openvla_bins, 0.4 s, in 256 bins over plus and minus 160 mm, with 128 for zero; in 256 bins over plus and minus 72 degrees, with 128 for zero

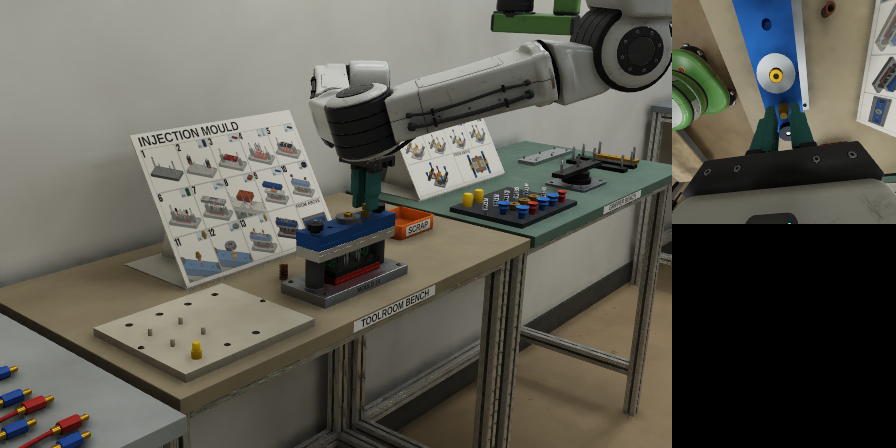R 55 -41 1558, -2 95 30, -76 -21 62, 20. Base. Camera 570, 2 -95 -30

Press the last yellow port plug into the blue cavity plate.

128 111 119 128 128 128 56 128 128 128
